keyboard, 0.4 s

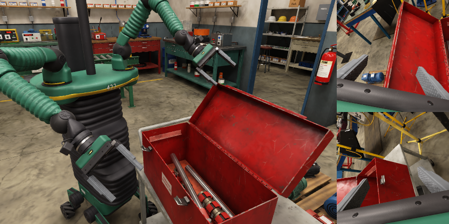R -125 445 497, 74 57 -36, -67 67 -32, 110. L 250 239 964, 71 55 -44, -70 64 -33, 110. Base. Camera 1395, 0 41 91, 100 0 0

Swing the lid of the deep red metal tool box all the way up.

esc
